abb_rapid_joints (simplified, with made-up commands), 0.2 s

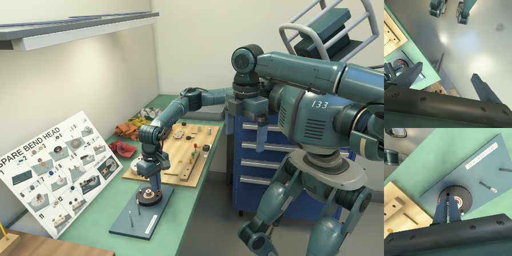R joints 87 32 -91 67 -91 86 -73, 580 -214 70, 0 1 -100, 94 33 1, 6. L joints 127 20 -98 89 -55 96 -112, 414 47 327, 0 0 -100, 0 100 0, 110. Torso joints 337. Base. Camera 853 519 662, -46 -78 -43, -85 52 -4
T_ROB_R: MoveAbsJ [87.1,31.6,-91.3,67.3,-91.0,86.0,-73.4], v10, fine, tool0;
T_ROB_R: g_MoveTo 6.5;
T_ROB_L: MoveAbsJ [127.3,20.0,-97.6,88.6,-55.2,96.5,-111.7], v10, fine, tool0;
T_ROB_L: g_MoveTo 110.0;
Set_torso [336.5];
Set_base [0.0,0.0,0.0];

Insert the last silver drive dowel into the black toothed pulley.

T_ROB_R: MoveAbsJ [86.6,31.5,-91.4,67.2,-91.2,85.5,-73.4], v30, fine, tool0;
T_ROB_R: g_MoveTo 0.3;
